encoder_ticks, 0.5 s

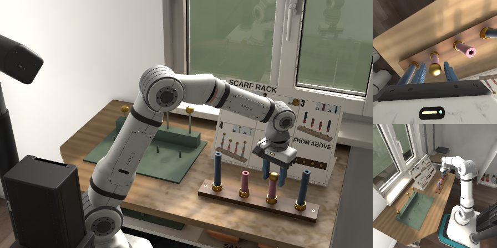R joints 52 23 96 1 61 -31, 396 -417 109, 2 0 -100, 36 93 1, 45. Torso joints 331. Base. Camera -860 -609 1038, 81 31 -51, 35 -94 -1
2634,2309,3135,2060,2743,1699,45,331,0,0,2048

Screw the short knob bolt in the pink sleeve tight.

2634,2307,3136,2060,2743,1700,40,331,0,0,2048
